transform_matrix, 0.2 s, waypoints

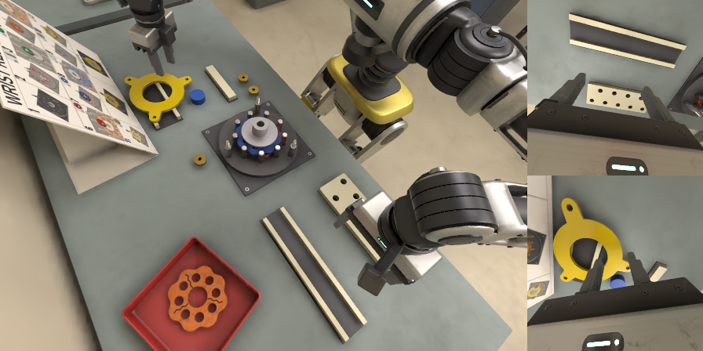R 487 -229 70, 0 0 -100, -76 -65 0, 43. L 324 400 132, 0 0 -100, 12 -99 0, 99. Base. Camera 547 384 566, -27 -37 -89, -89 45 8
right matrix: 0.654 -0.757 -0.001 0.487 -0.757 -0.654 0.000 -0.229 -0.001 0.001 -1.000 0.070; gripper: 0.043
left matrix: 0.993 0.115 -0.001 0.324 0.115 -0.993 0.002 0.400 -0.001 -0.002 -1.000 0.132; gripper: 0.099
base: 0.000 0.000 0.000

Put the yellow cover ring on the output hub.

right matrix: 0.634 -0.774 -0.001 0.488 -0.774 -0.634 0.000 -0.230 -0.001 0.001 -1.000 0.060
left matrix: 0.993 0.115 -0.001 0.324 0.115 -0.993 0.003 0.400 -0.001 -0.003 -1.000 0.132
